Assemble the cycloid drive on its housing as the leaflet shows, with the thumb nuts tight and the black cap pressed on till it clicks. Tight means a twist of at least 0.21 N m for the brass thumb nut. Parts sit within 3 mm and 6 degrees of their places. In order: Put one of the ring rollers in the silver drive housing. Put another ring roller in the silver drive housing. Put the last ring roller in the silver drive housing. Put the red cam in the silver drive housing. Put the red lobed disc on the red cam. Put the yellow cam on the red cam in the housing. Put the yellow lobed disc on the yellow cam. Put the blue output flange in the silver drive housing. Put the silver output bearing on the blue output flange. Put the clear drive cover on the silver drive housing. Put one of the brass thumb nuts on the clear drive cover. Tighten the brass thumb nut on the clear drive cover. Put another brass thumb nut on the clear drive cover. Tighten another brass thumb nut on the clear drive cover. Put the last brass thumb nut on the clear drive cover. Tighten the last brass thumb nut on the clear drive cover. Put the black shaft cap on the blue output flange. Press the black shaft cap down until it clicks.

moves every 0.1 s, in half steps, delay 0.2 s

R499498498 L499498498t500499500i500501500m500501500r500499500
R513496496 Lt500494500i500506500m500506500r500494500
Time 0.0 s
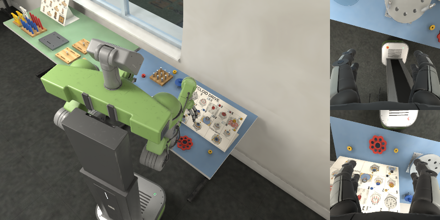C552 R535801485499600500412499547126t518426647i518574647m482574647r482426647e506767418 L450803506500600501589500455126t518574647i518426647m482426647r482574647e410766446

R537492493500502500500 L499500498t500488500i500512500m500512500r500488500
R567486487500508500500 Lt500489500i500511500m500511500r500489500
R594482483500514500500 Lt500491500i500511500m500511500r500489500
R606478479502522499500 Lt500494500i500511500m500511500r500489500
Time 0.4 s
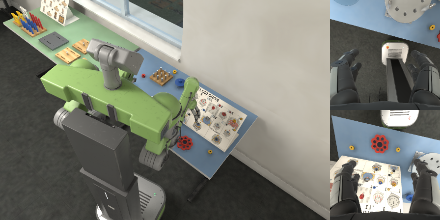C552 R543800484498600500413499550126t518426647i518574647m482574647r482426647e509765420 L450803506500600501589500455109t518563647i518437647m482437647r482563647e410765446

R604478476501528497500 Lt500495500i500511500m500511500r500489500
R600474467499530498500 Lt500495500i500511500m500511500r500489500
R596470455499530498500 Lt500493500i500511500m500511500r500489500
R593470444501532497500 Lt500492500i500511500m500511500r500489500
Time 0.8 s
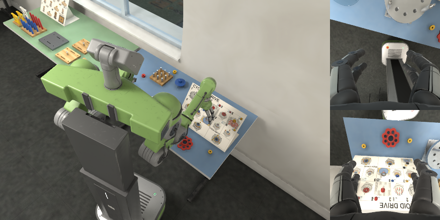C552 R568794478498600500425498567126t518426647i518574647m482574647r482426647e518761424 L450803506500600501589500455086t518554647i518452647m482452647r482548647e410766446

R587474437501532497500 Lt500492500i500511500m500511500r500488500
R582476435499530498500 Lt500491500i500512500m500512500r500488500
R579474435499530498500 Lt500491500i500512500m500512500r500488500
R578470431499532498500 Lt500492500i500512500m500512500r500488500
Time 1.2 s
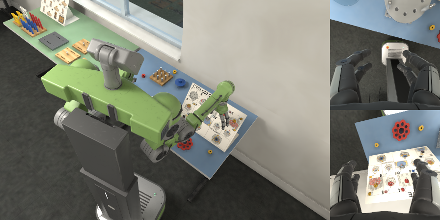C552 R585790467498600501440498580126t518426647i518574647m482574647r482426647e526756423 L450803506500600501589500455065t518545647i518464647m482464647r482536647e410765446

R577466429499532498500 Lt500489500i500513500m500513500r500487500
R575468426499530498500 Lt500488500i500506500m500506500r500494500
R573472422499530498500 Lt500488500i500506500m500506500r500495500
R570476421499530498500 Lt500491499i500502499m500502499r500498499
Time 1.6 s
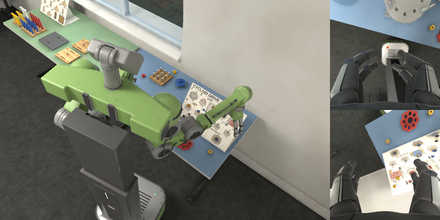C552 R602783452498600501460498592126t518426647i518574647m482574647r482426647e536749420 L450803506500600501589500455038t518532647i518477647m482477647r482522647e410765446

R570478419499530498500 Lt500493498i500513496m500513496r500487496
R570480419499530498500e549476476 Lt500497500i500501500m500501500r500499500
R570480421499530498500 Lt500498500i500503500m500503500r500498500
R571484423499526498500 Lt500491497i500510496m500510496r500490496
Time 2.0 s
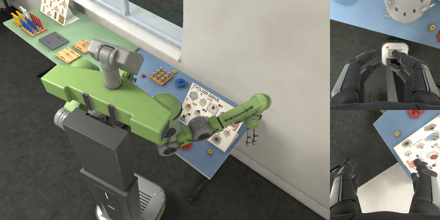C552 R620779433498600501484498599126t518426647i518574647m482574647r482426647e547744416 L450803505500600501589500455022t518522646i518484646m482484646r482516646e410765446

R570494425498520496500 Lt500498501i500497501m500497501r500503501
R557506439498514496500 Lt500500501
R536518460 Lt500503502
R516518479501502497500
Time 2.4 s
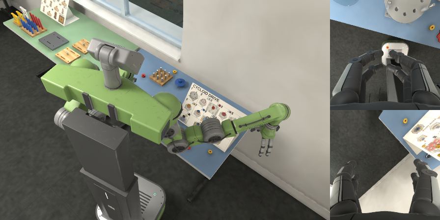C552 R633778419498600501497499600126t518426647i518574647m482574647r482426647e559741411 L450803505500600501589500455018t518518646i518484646m482484646r482516646e410765446

Lr500501500
hold
hold
R498498501499500498500
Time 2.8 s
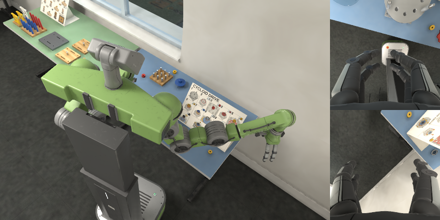C552 R635781417499600502498498600126t518426647i518574647m482574647r482426647e561743409 L450803505500600501589500455022t518519647i518481647m482481647r482519647e410765446

hold
hold
L496498497
hold
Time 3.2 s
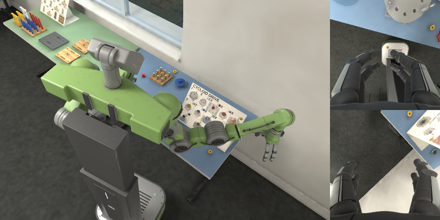C552 R636781417500600501498499600126t518426647i518574647m482574647r482426647e561744409 L450803505500600501589500455022t518519647i518481647m482481647r482519647e410765446

hold
hold
B501502499
B504508495
R496498500 B508516489
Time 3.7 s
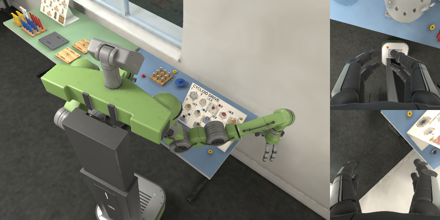C552 R635781417500600501498499600126t518426647i518574647m482574647r482426647e561744410 L450803505500600501589500455022t518519647i518481647m482481647r482519647e410765446

B512525483
B516533478
B520540473
B523545469
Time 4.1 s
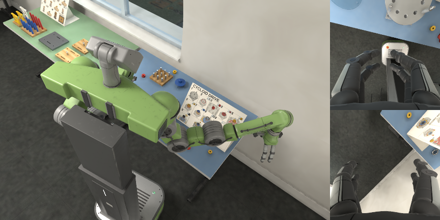C552 R631781416500600501502499600126t518426647i518574647m482574647r482426647e554744413 L449803512500600501587501451022t518519647i518481647m482481647r482519647e406765457

B526551466
B529556463
B531559460
B533561457
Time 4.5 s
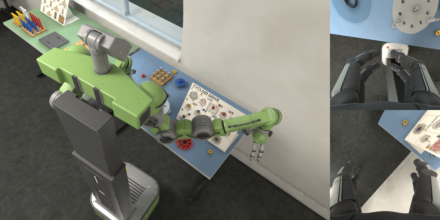C552 R616781418500600501513499599126t518426647i518574647m482574647r482426647e541744422 L445803533500600501582501442022t518519647i518481647m482481647r482519647e397765480

B533563456
B533564457
B533563458
B532560459
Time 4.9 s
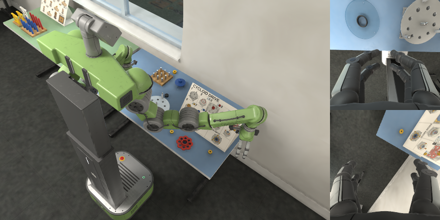C552 R601781422500600501524499597126t518426647i518574647m482574647r482426647e526744435 L444803555500600501575500434022t518519647i518481647m482481647r482519647e390765511

B530558460
B528554463
B525549467
B522543471
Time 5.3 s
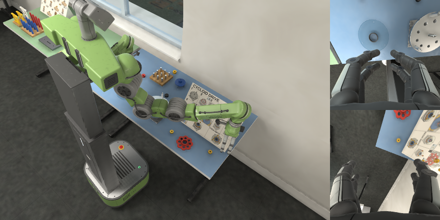C552 R584781428500600501536499593126t518426647i518574647m482574647r482426647e513744449 L446803581500600501565500424022t518519647i518481647m482481647r482519647e387765541

B518537475
B515530479
B511522485
B507514491
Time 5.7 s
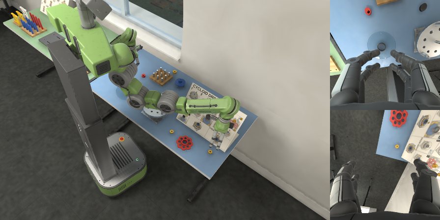C552 R576780433500600501543499590126t518426647i518574647m482574647r482426647e505744459 L449803594500600500560500420022t518519647i518481647m482481647r482519647e387765560

hold
hold
hold
hold
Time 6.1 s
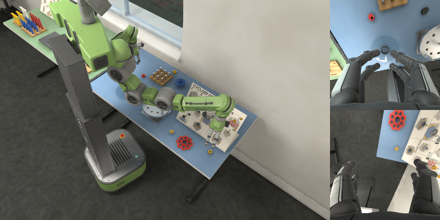C552 R573781434500600501545499589126t518426647i518574647m482574647r482426647e504744461 L450803599500600500558500418022t518519647i518481647m482481647r482519647e387765564

hold
hold
hold
hold
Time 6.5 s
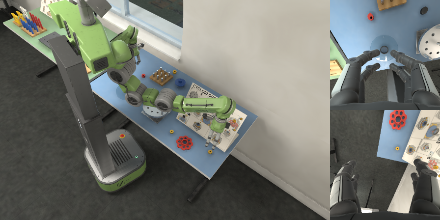C552 R573781433500600501545499589126t518426647i518574647m482574647r482426647e504744461 L450803598500600501558501418022t518519647i518481647m482481647r482519647e387765564

hold
hold
R497498500 L519512504500496500500
L543526509500492500500
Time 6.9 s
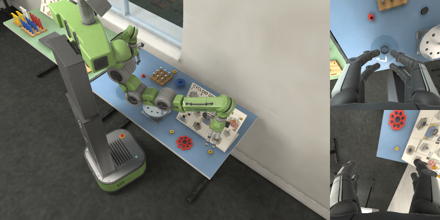C552 R573781433500600501545499589126t518426647i518574647m482574647r482426647e504744461 L450803598500600501558500419022t518519647i518481647m482481647r482519647e387765564

L565538516500480500500
L577546520500468500500e565532533
L583548519501462498500
L578548515500462497500
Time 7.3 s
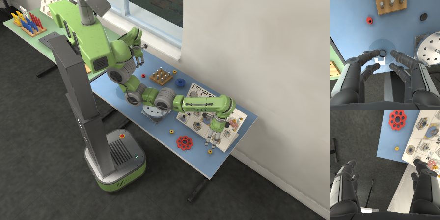C552 R573781434500600501545499589126t518426647i518574647m482574647r482426647e504744462 L461809600499600501566501425022t518519647i518481647m482481647r482519647e399771570

L578548512501462496500
L576552511501460496500e559522521
L579550511502460497500
L581550512501460498500
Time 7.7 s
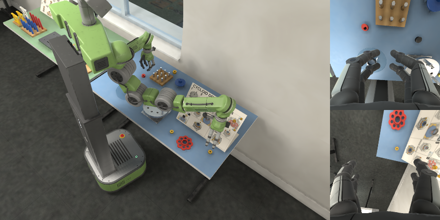C552 R573781434500600501545499589126t518426647i518574647m482574647r482426647e504744461 L478820603499600500584501446022t518519647i518481647m482481647r482519647e413777576

L577554514501462496500
L567560514501464496500
L547570510501472496500
L531574505501480496500
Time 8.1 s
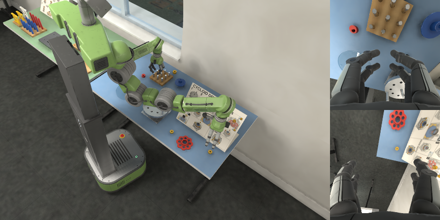C552 R573781434500600501545499589126t518426647i518574647m482574647r482426647e504744462 L495832606498600500596502471022t518519647i518481647m482481647r482519647e426779580

L513564502
L503546500
L498526499
hold
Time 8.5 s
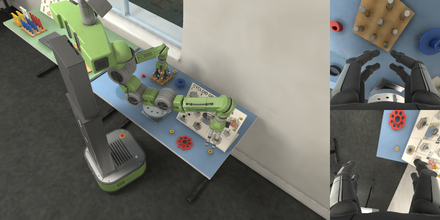C552 R573781434500600501545499589126t518426647i518574647m482574647r482426647e504744461 L502846607499600500599501483022t518519647i518481647m482481647r482519647e430782581

hold
hold
hold
hold
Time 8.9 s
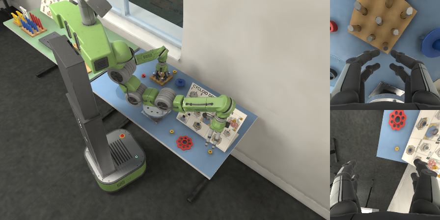C552 R573781434500600501545499589126t518426647i518574647m482574647r482426647e504744461 L502848606500600501599500483022t518519647i518481647m482481647r482519647e429783581

L496498502
hold
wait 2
L498514506
L500528510
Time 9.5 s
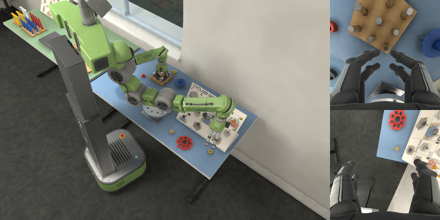C552 R573781434500600501545499589126t518426647i518574647m482574647r482426647e504744461 L502848607500600501599500483022t518519647i518481647m482481647r482519647e429783581

L500530507
L500522503
L497514500
L497506500
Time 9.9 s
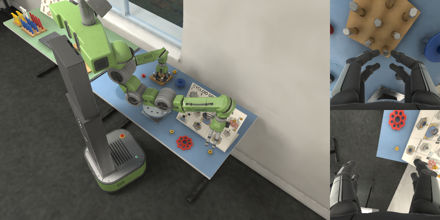C552 R573781434500600501545499589126t518426647i518574647m482574647r482426647e504744461 L503854608500600500599500483022t518519647i518481647m482481647r482519647e430783582

hold
hold
hold
L498500499
hold
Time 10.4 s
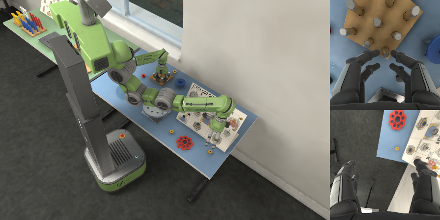C552 R573781434500600501545499589126t518426647i518574647m482574647r482426647e504744461 L502854608500600501599500483022t518519647i518481647m482481647r482519647e430784582

L498500499
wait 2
Lt500497500i500503500m500503500r500497500
Lt500494500i500505500m500505500r500495500
Li500506500m500506500r500495500
Lt500494500i500506500m500506500r500495500
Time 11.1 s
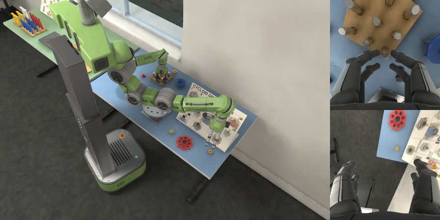C552 R573781434500600501545499589126t518426647i518574647m482574647r482426647e504744461 L503855608500600501599500483017t518516647i518483647m482483647r482517647e430784582

Lt500494500i500506500m500506500r500495500
Lt500499500i500501500m500506500r500495500
Li500501499m500506500r500495500
Lm500506500r500495500
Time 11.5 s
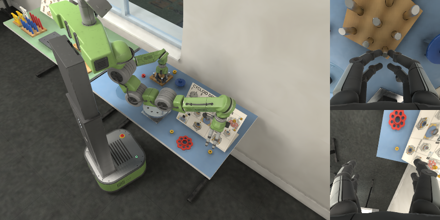C552 R573781434500600501545499589126t518426647i518574647m482574647r482426647e504744461 L503855608500600501599500483010t518512648i518486648m482489647r482512647e430784582

Lt500500499r500495500
Lt500493497i500509497m500507496r500494497
Lt500483493i500522490m500520488r500481489
Lt500476488i500532482m500530480r500471481
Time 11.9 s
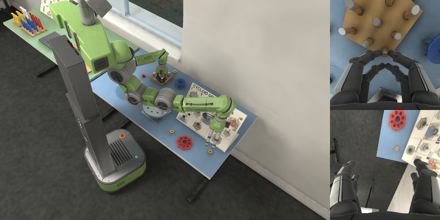C552 R573781434500600501545499589126t518426647i518574647m482574647r482426647e504744461 L503855608500600501599500483011t518514647i518486647m482494647r482508647e430784582

Lt500477488i500533481m500529480r500471481
L497496500t500477488i500534480m500530480r500470481
L500488500t500477487i500535479
L500476500m500531479r500469480
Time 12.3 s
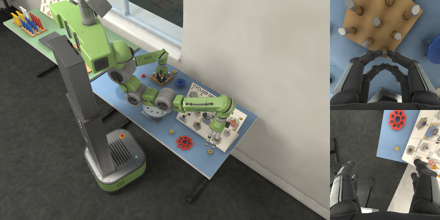C552 R573781434500600501545499589126t518426647i518574647m482574647r482426647e504744461 L503855608500600501599500483007t518510646i518487647m482496645r482506645e430784582

L500458497i500536478r500469479
L497442490t500476487m500532478r500468479
L493434465500502500500t500476486i500537477
L489434440500506500500
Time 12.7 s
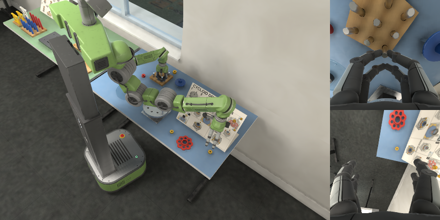C552 R573781434500600501545499589126t518426647i518574647m482574647r482426647e504744461 L503848607500600501599500483007t518510646i518487647m482496645r482506645e430782581

L483440418500508503500
L480446406500508503500
L482452400499510502500
L486456398499510502500
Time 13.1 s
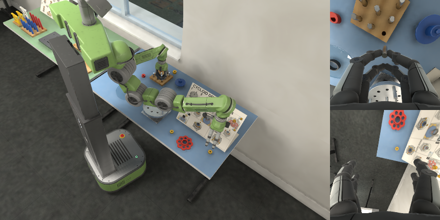C552 R573781434500600501545499589126t518426647i518574647m482574647r482426647e504744461 L501835594500600502598500479007t518510646i518487647m482496645r482506645e425782575

L485456399499508502500
L483456401499508502500
L482456403499510502500
L483458405499510502500
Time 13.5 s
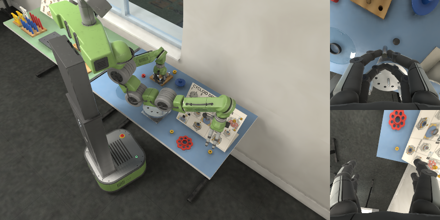C552 R573781434500600501545499589126t518426647i518574647m482574647r482426647e504744462 L497825570501600502596500472007t518510646i518487647m482496645r482506645e422780568

L485470409497508500500
L488490419497506500500
L491522444
L494548471
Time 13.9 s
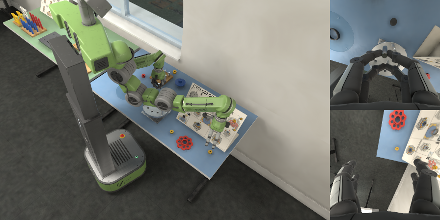C552 R573781434500600501545499589126t518426647i518574647m482574647r482426647e504744462 L494819551500600501594500467007t518510646i518487647m482496645r482506645e421778563

L496564492
L496568502
L495556504
L495538504
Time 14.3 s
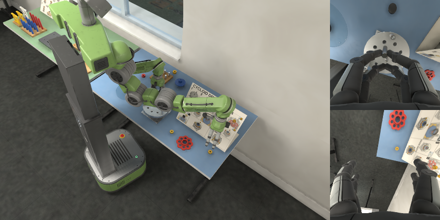C552 R573781434500600501545499589126t518426647i518574647m482574647r482426647e504744462 L494829547500600501594501466007t518510646i518487647m482496645r482506645e420783562

L495516504
L496504502
hold
hold
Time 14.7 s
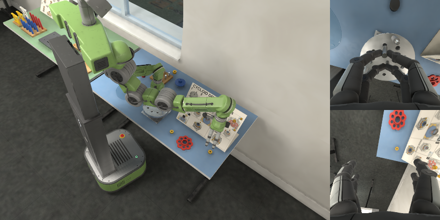C552 R573781434500600501545499589126t518426647i518574647m482574647r482426647e504744462 L494836548500600501594500466007t518510646i518487647m482496645r482506645e418786562

L498502503
L498506506
L498508506
L498508503
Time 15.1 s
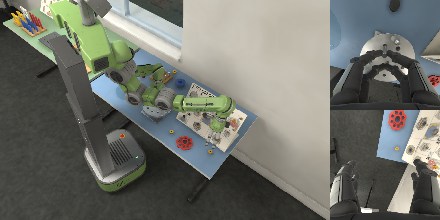C552 R573781434500600501545499589126t518426647i518574647m482574647r482426647e504744462 L494837548500600501594500466007t518510646i518487647m482496645r482506645e418786563

L497510500
L497508500
hold
L497500500
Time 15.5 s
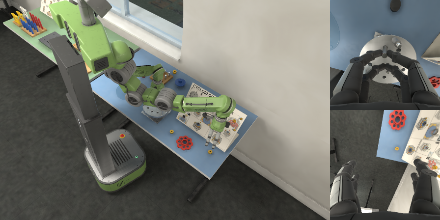C552 R573781434500600501545499589126t518426647i518574647m482574647r482426647e504744462 L494839549500600501594500466007t518510646i518487647m482496645r482506645e418786563

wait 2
L497502500
L497508500
L498508499
L498506499
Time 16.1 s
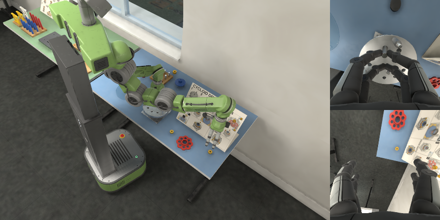C552 R573781434500600501545499589126t518426647i518574647m482574647r482426647e504744462 L494840549500600501594500466007t518510646i518487647m482496645r482506645e418787563

L497502500
hold
hold
hold
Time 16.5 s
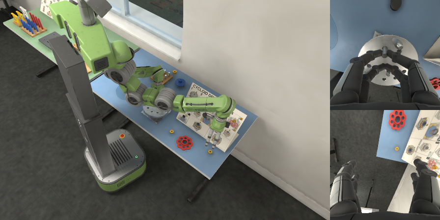C552 R573781434500600501545499589126t518426647i518574647m482574647r482426647e504744462 L494841548500600501594500466007t518510646i518487647m482496645r482506645e418787563

Lt500488495i500521491m500518491r500483491
Lt501500500i500501500m500501500r500499500
Lt500501500i500499500m500499500r500501500
Lt500501500i500499500m500499500r500501500
L498490499t500501499i500498499m500499499r500501499
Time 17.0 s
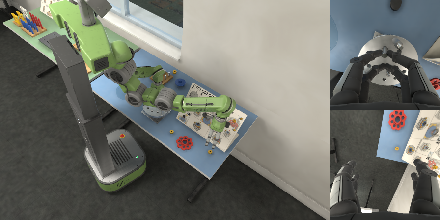C552 R573781434500600501545499589126t518426647i518574647m482574647r482426647e504744462 L494841548500600501594500466010t519512647i518486647m482494646r482508646e418787563

L500478500t500502499i500498499m500498499r500502499
L499454502t500508499i500493499m500489500r500509500
L498436509t500507500i500494500m500488501r500510501
L498436533500498500500t500503501i500497500
